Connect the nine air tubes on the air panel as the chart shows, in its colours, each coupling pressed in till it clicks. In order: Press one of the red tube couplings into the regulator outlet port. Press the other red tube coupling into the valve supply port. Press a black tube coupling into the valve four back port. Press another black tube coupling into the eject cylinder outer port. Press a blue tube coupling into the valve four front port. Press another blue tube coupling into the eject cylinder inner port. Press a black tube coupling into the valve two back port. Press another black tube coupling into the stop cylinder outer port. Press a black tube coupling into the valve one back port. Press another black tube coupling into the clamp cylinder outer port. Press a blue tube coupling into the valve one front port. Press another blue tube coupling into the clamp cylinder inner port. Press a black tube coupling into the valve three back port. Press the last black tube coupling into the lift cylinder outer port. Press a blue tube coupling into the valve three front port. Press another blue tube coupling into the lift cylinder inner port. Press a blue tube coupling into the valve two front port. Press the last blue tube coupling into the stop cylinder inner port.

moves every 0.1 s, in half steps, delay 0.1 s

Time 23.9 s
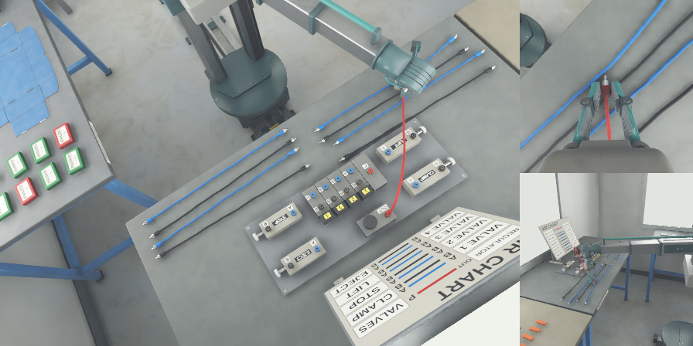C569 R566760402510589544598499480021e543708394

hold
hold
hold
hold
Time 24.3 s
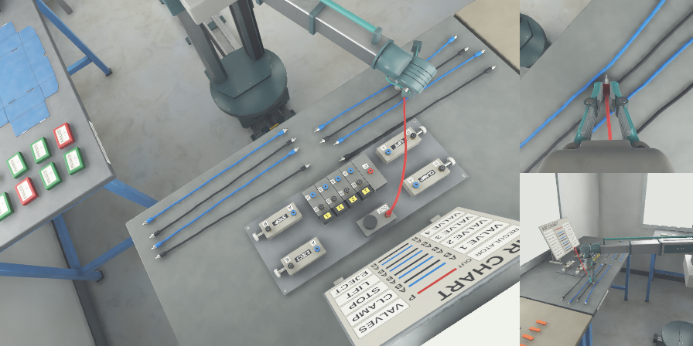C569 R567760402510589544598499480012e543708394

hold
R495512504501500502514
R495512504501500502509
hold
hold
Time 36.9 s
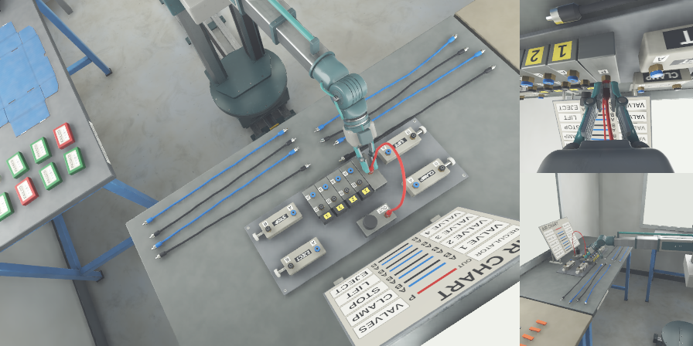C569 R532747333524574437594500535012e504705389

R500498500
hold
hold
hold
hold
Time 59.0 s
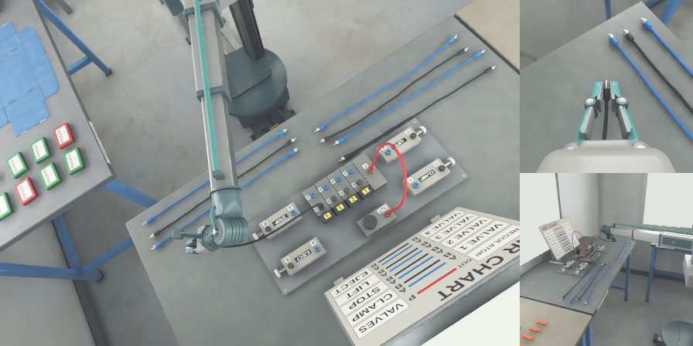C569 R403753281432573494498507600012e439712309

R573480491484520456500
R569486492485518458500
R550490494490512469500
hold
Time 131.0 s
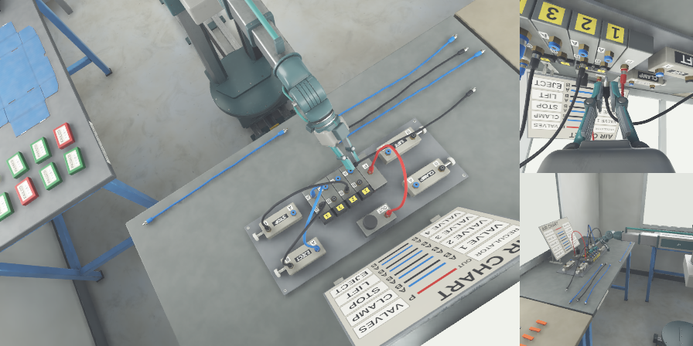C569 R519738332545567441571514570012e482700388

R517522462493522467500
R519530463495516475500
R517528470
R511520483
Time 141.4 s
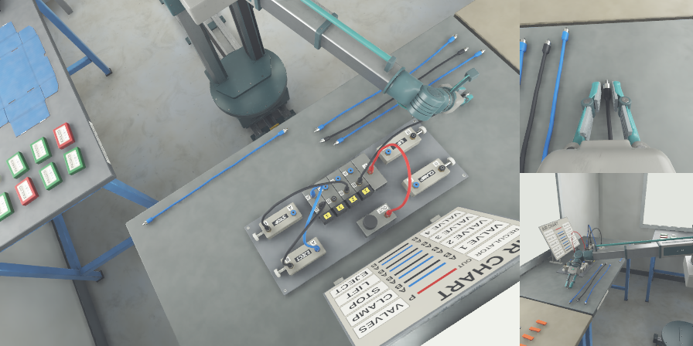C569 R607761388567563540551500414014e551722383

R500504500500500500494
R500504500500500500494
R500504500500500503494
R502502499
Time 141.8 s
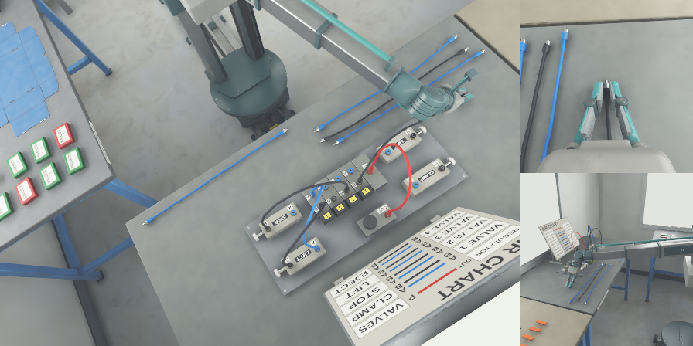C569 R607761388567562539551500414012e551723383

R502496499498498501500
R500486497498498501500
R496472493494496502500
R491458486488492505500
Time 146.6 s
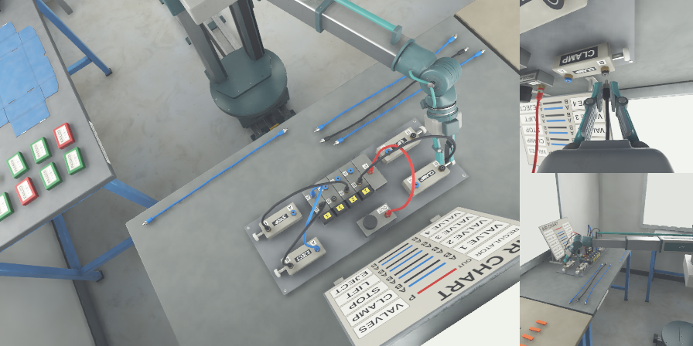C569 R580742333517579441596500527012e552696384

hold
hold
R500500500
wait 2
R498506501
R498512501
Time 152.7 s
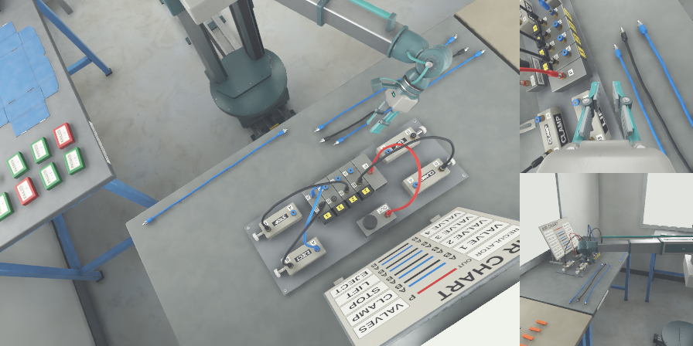C569 R538745363443575467480527594021e551701398

R460510521518472540500
R459514519517470538500
R460520518515472537500
R460524515514474532500
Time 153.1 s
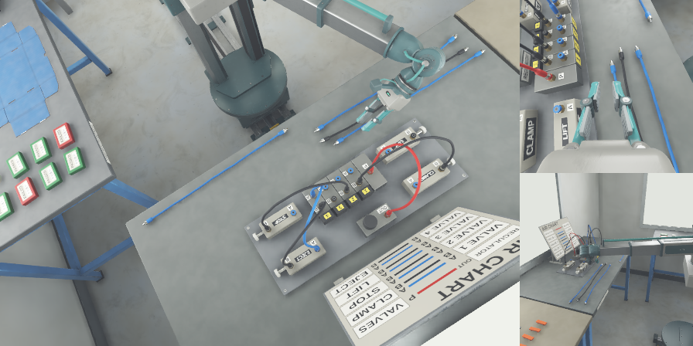C569 R532747366433565464462512592021e551707402

R467530510511480525500
R474530504509488516500
R483524501505494509500
R492516499
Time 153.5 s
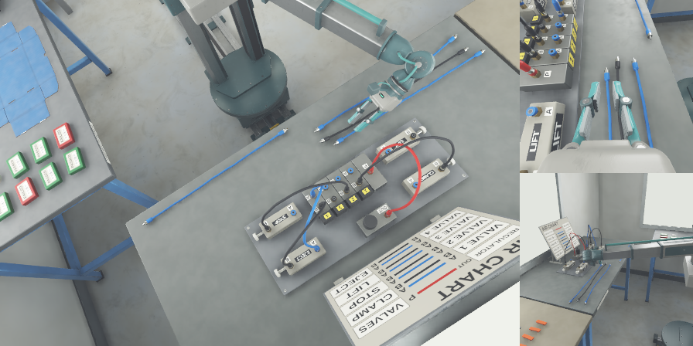C569 R527751368429558460452501587021e548715406

hold
hold
hold
R493502495
R487504490498498501500
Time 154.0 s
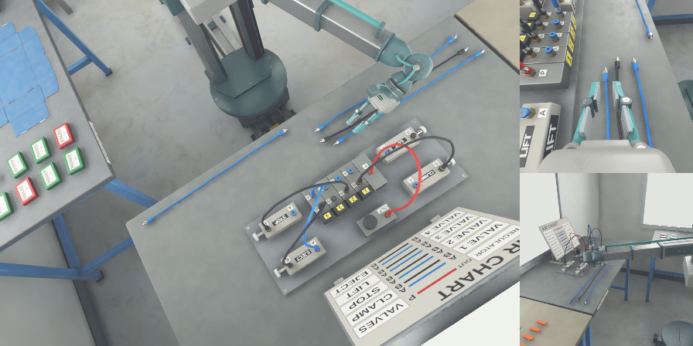C569 R526753367429558460451500587021e547717406

R472510482
R461516473
R453526469498498501500
R453532469
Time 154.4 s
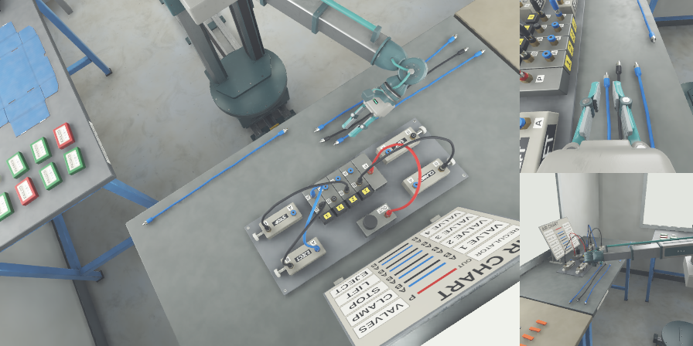C569 R522754365429557459450500587021e544718405

R461536475
R475534482
R485528489
R492522494500498500500
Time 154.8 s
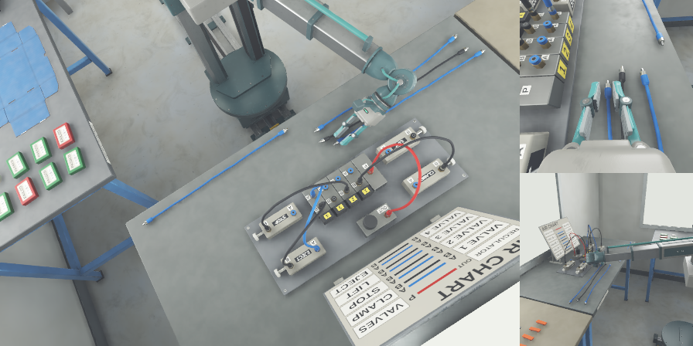C569 R516759361429557459450500587021e539723401

hold
hold
hold
R500504500500500500479
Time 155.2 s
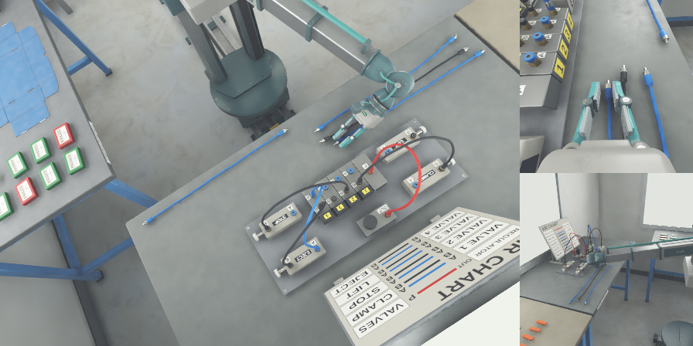C569 R515761360429556458449500586021e538725401

hold
hold
hold
hold
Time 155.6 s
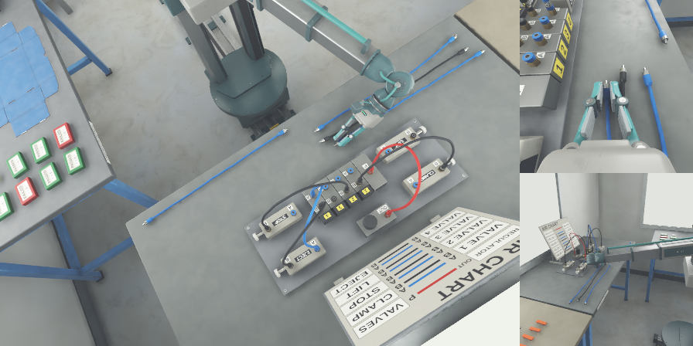C569 R515761360429556458449500586012e538725401

hold
R500502497
R500496497
R500486497500502497500
R499468496499504493500
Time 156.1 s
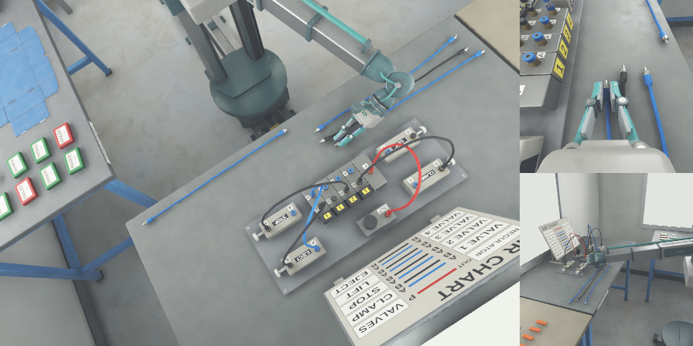C569 R515761360429556458449500586012e538725401

R498454494500508487500
R497448487498512479500
R496452483497518471500
R496462480494520465500
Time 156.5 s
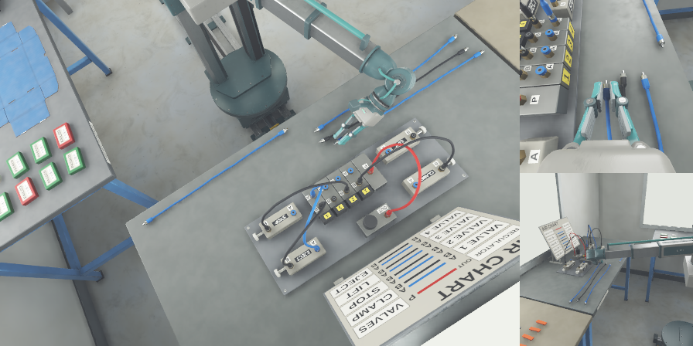C569 R515755359432561461453504588012e536719399

R498470479495522463500
R496478477495522460500
R496482477495524460500
R498486479496522461500
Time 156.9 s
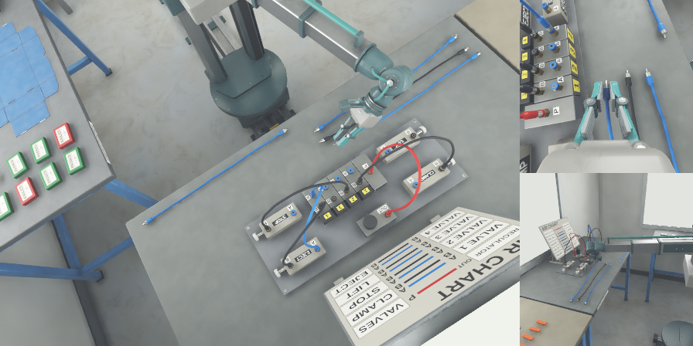C569 R515750356441573466466515593012e532708394

R497486481496520464500
R500490487498514476500
hold
hold
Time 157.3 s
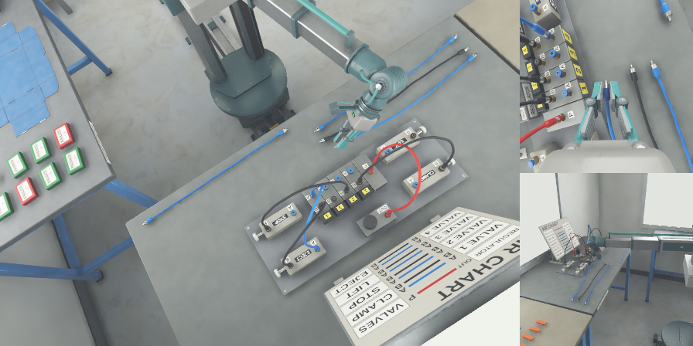C569 R514748353451582471478521595012e526701389

hold
hold
hold
R499496496498508488500
R498492491496514477500
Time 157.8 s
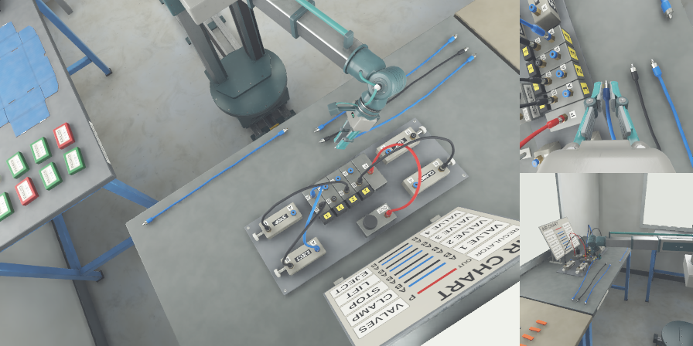C569 R514748353452583471480522595012e525701388

R497488484496520467500
R497488484495522460500
R497488481495524457500
R499486483495526457500
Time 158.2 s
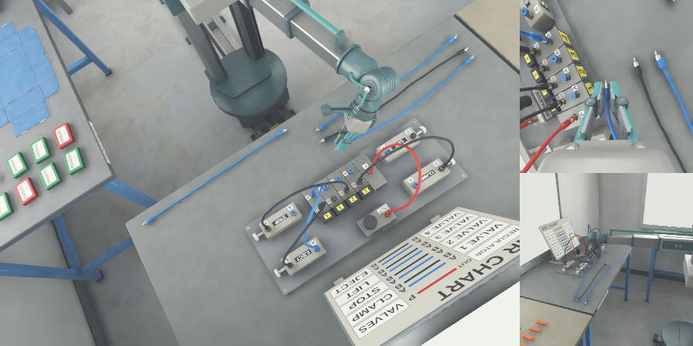C569 R514747351463589473493526596012e520697386

R499484483495526457500
R500486484495526457500
R498486486495526457500
R497486484494526455500
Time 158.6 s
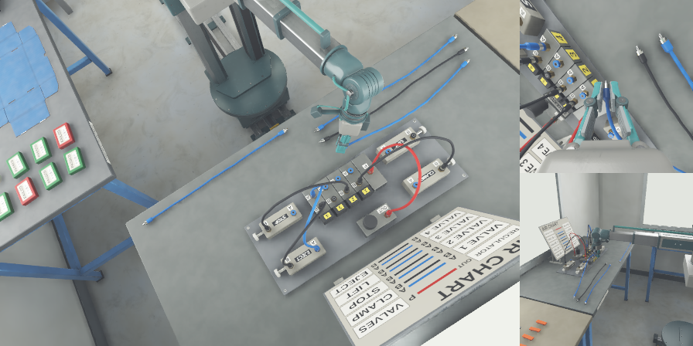C569 R514744348481595475513528595012e511692383

R499484483494526455500
R499484483494526455500
R499484483495526457500
R499484483495526457500
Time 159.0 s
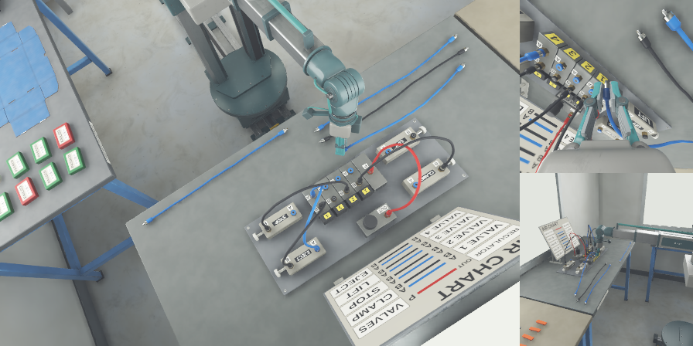C569 R514742346500596473532525591012e501689382

R497484481495526457500
R497482481495526457500
R497482481495526457500
R498484479494526455500
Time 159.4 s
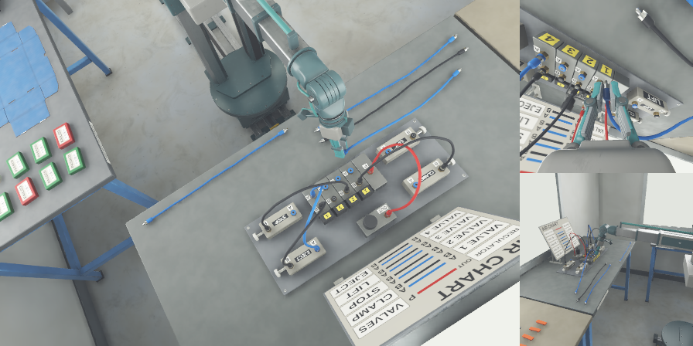C569 R513740343518594470550518585012e492688381

R501488476495526457500
R504494471495526457500
R513508466495524463500
R519520463497520469500
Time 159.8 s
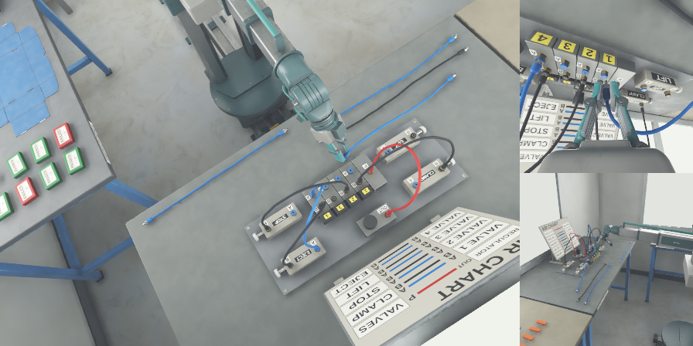C569 R514738339534587464564507577012e484689382

R521526469498512479500
R519524476
R512518487
hold
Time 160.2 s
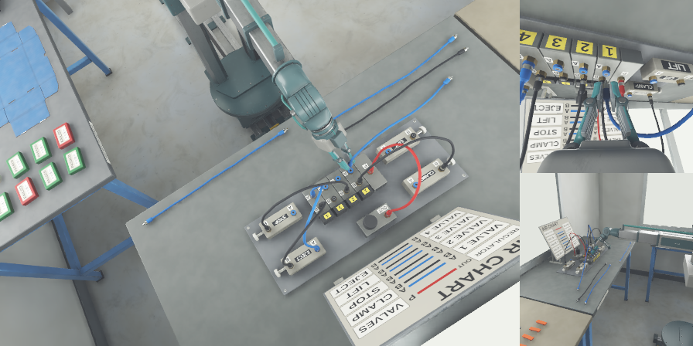C569 R517741334541582460569500572012e482695379

hold
hold
hold
hold
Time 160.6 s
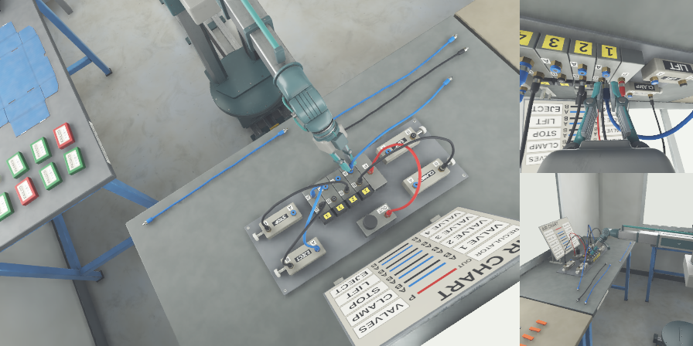C569 R517742334541582460569500572012e482696379

hold
hold
R502506499
R502512499
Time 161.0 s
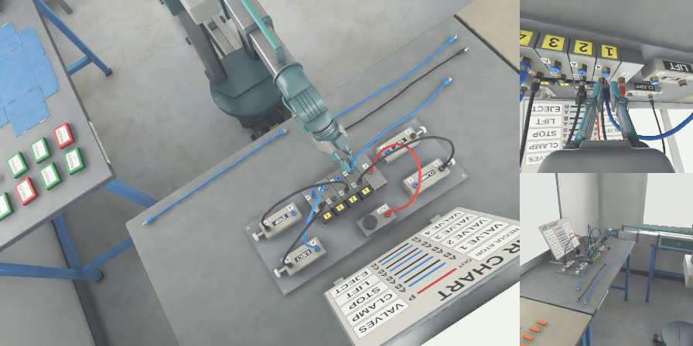C569 R517742334541582460569500572012e482696379

R502518499
R502520499
R502522499
R502524499500502500500
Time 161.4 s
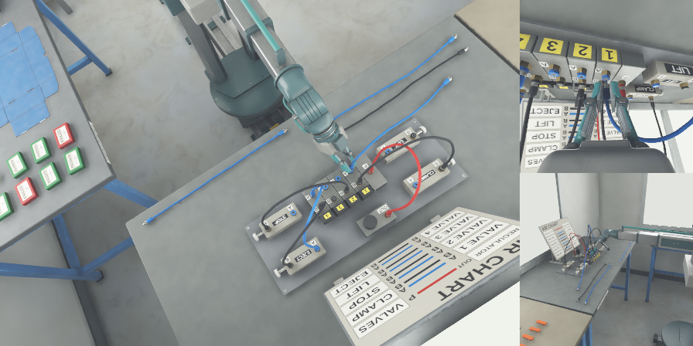C569 R517745333541582460569500572012e483698378

R502528499
R503530497
R503528497
hold
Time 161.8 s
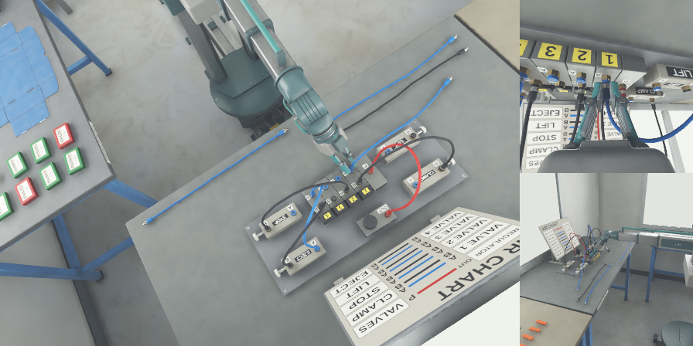C569 R517747334541581459570500571012e483700379

R502510499
R500502500
R500498500
R500496500
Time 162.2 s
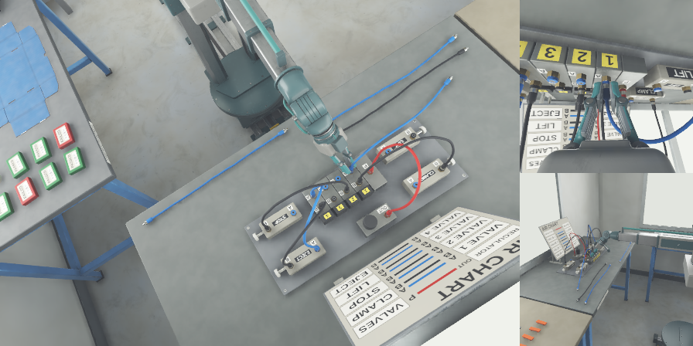C569 R517747334541581459570500571012e482701379

hold
hold
R500496500500500500514
R498496501500500500509
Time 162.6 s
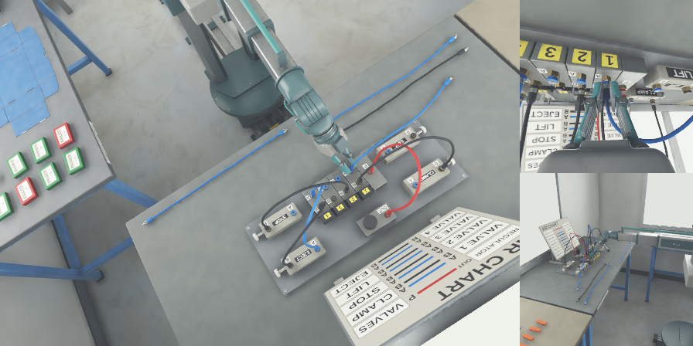C569 R517747334541582460570500571012e483700379

hold
R498500501
R498500501
R495496507
R490488516502500499500
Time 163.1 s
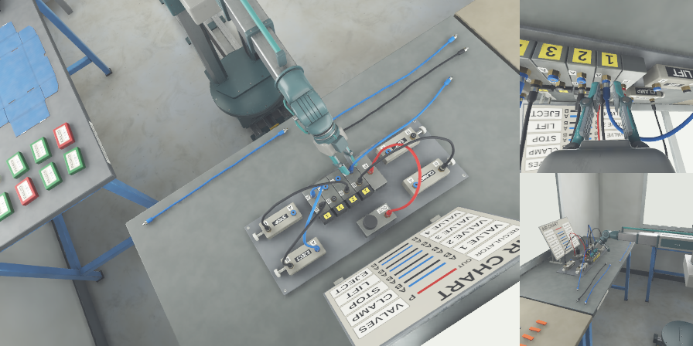C569 R517747334541582460570500571021e483700379

R487476534507506499500
R487468553516510500500
R500468565526518499500
R517474570534524500500
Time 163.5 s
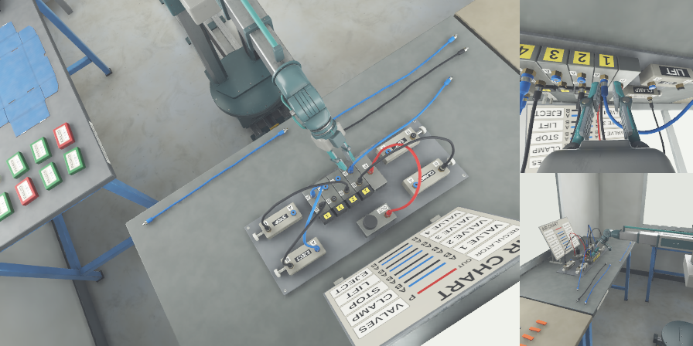C569 R516744338540583461571498570021e481697382

R534482568538528499500
R546490563541530499500
R554494561544532499500
R558496556544532499500
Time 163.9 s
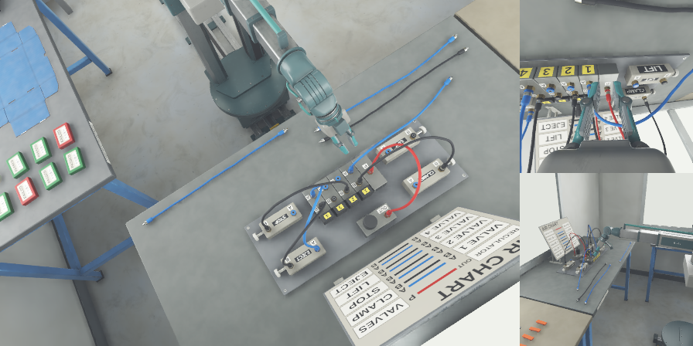C569 R519740348536589472580486558021e486691386

R561498556544532499500
R564500554544530499500
R565502555544530499500
R569502554544530499500
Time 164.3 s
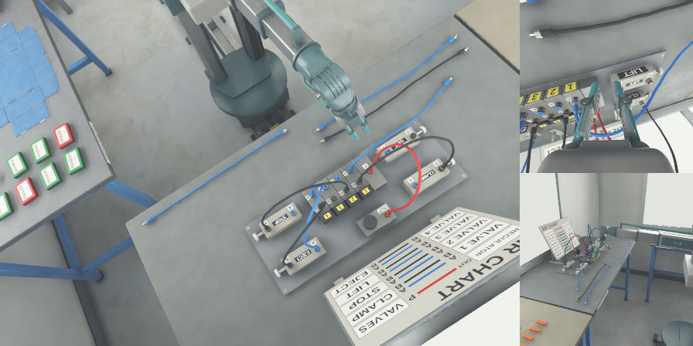C569 R528740357533594488589474539021e496688385

R569502554544532499500
R572502554544532499500
R574502553544532499500
R575502552544530499500
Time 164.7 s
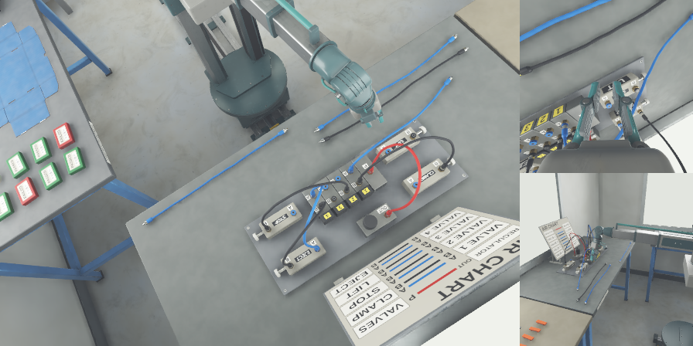C569 R539740366532595504593467516021e506688383

R578504552544530499500
R578504549545530501500
R578506546545530501500
R577506545545530501500
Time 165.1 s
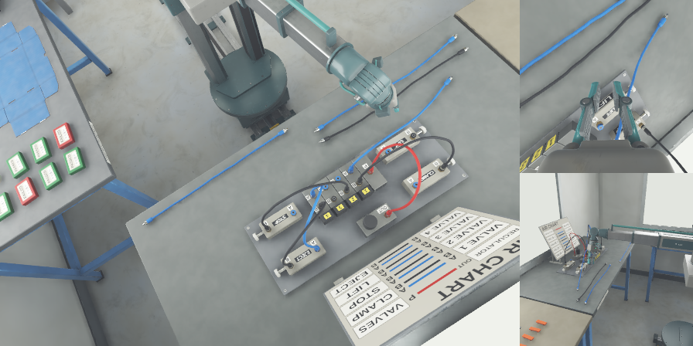C569 R550741374534592521594467493021e516690382

R579508543543530501500
R577508542543532501500
R578510539543530501500
R578512536545530501500
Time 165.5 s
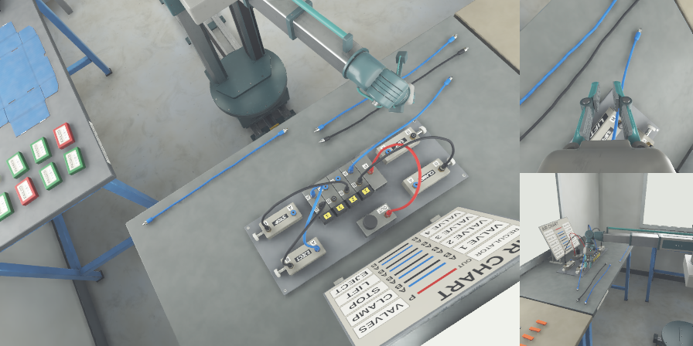C569 R562742380538585535591472470021e525694380

R578514533545530501500
R578516531545530501500
R578520531544530502500
R578524531543530501500
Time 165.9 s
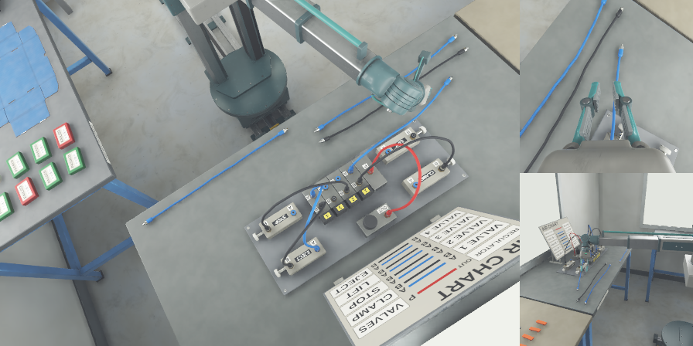C569 R574744386544576548585482450021e533700378

R573530530538528502500
R563536528533524501500
R548536522524518501500
R533532517516510500500
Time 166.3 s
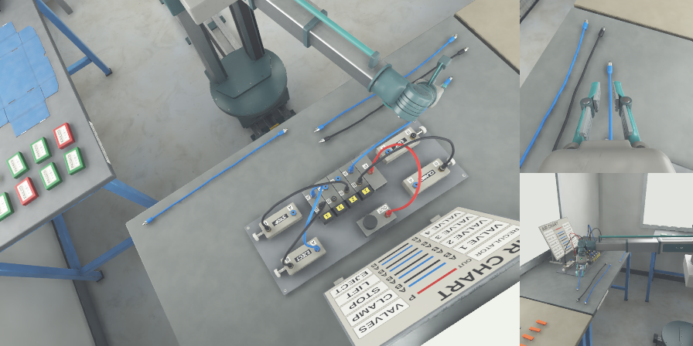C569 R586748391551566556576495436021e540709377

R519522510
R510512505
hold
hold
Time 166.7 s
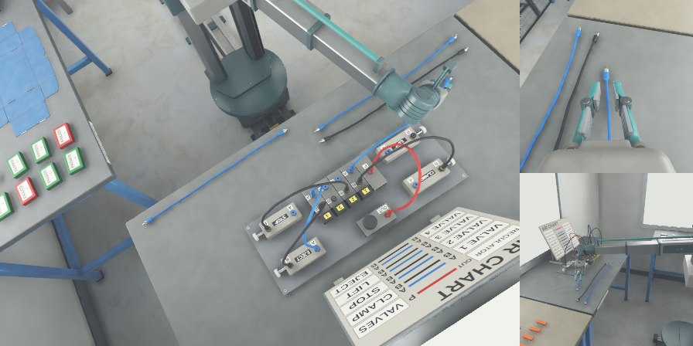C569 R590752393553562558574500432021e543715378

hold
R505500506
R513502512
R526506525
R537510537
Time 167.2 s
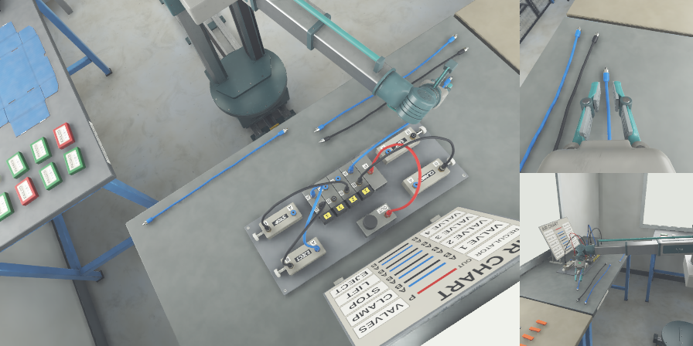C569 R591752394553562558574500432021e543715379

R541516542
R538522539
R530526529
R518528519
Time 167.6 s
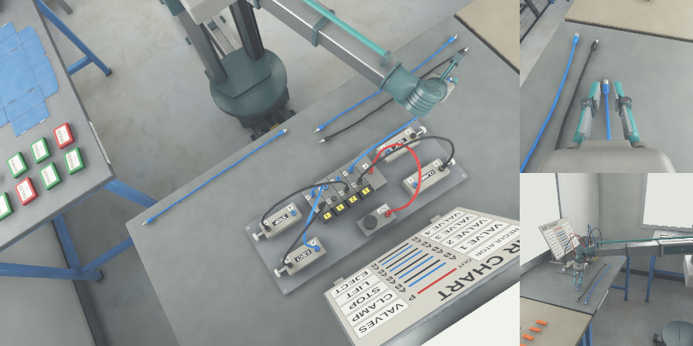C569 R596755399553562558574500432021e548717384

R512524511
R507518505
R506510500
R506506495
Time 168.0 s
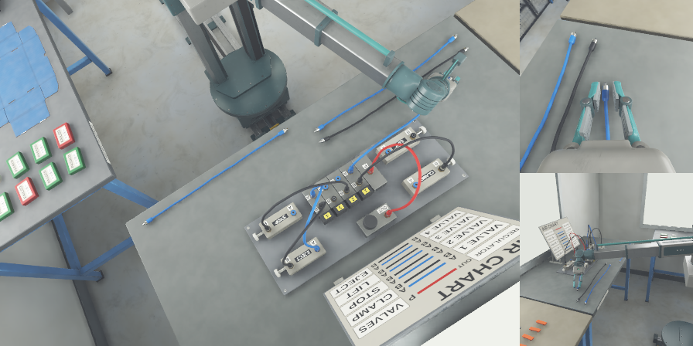C569 R599758402553562558574500432021e551721386

R509502492
R512502490
R514500488
R514500488
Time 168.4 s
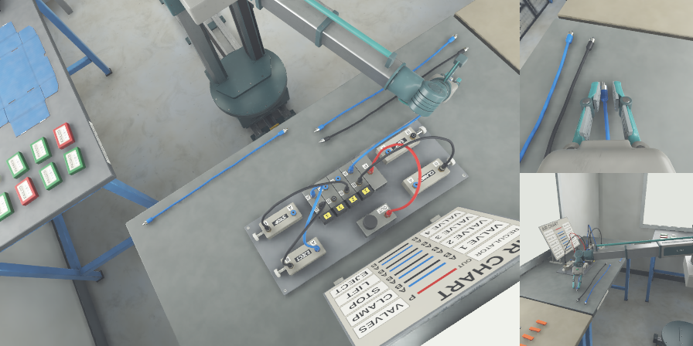C569 R600759401553562558574500432021e552721385

R508504491
R506510495
R502514499
R502514499
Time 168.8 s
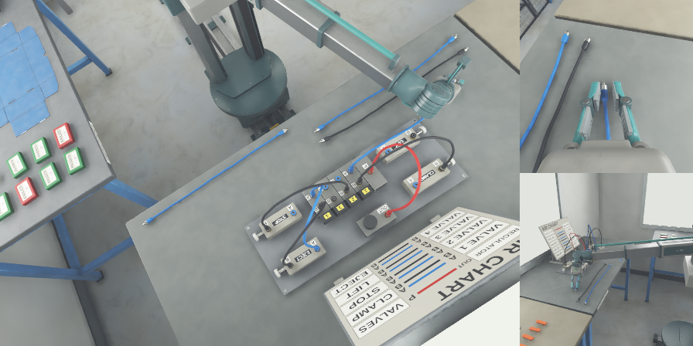C569 R602760399553562558574500432021e553722383

R500512500
hold
hold
R500504500500502500479
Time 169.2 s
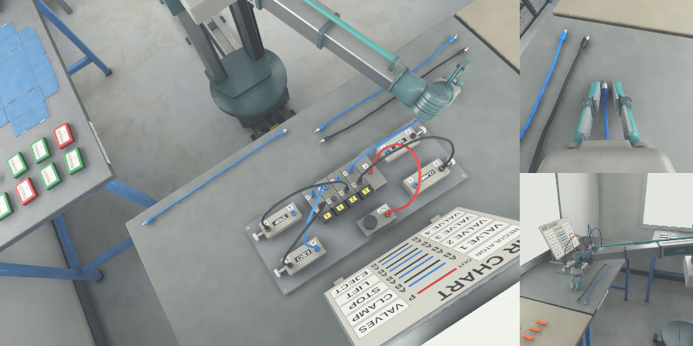C569 R602761399554561558574500432021e553723383

hold
hold
R502504499500500500500
hold
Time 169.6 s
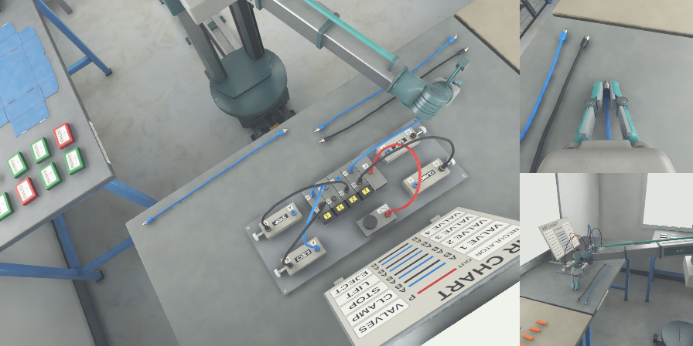C569 R602761399554561558573500432012e553723384

hold
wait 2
R502496499
R499486496498500501500
R494472490494496502500
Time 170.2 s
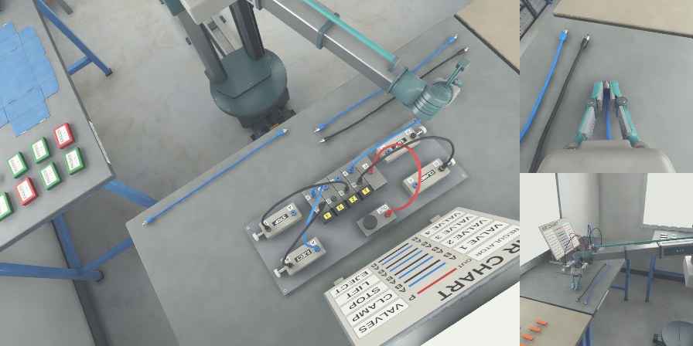C569 R602761399554561558573500432012e553723383

R486456480487494503500
R477452467478490505500
R471456454471486506500
R466466445465482508500
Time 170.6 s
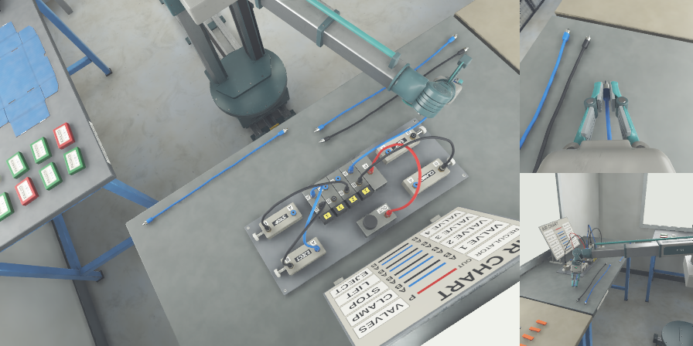C569 R600756397552565556575497434012e553717382

R464472439462480508500
R461480436461480510500
R461484436461480510500
R461488439462480511500
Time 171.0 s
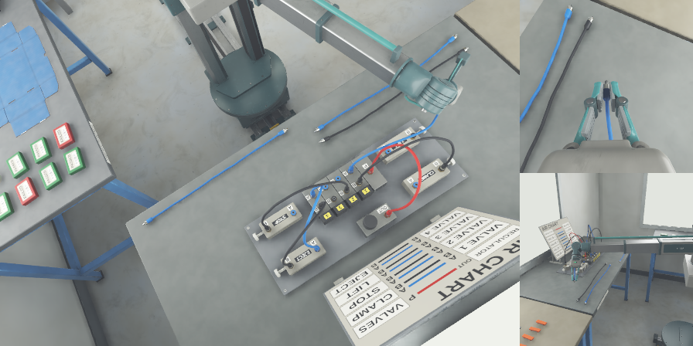C569 R595751388544577547581489443012e552707379

R466490445464482510500
R475492461
R486494478485492504500
hold
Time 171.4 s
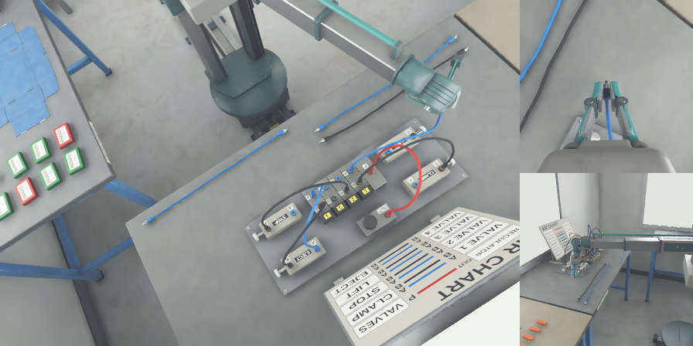C569 R590749379536586535587483454012e552700377

hold
hold
hold
R489496481488494502500
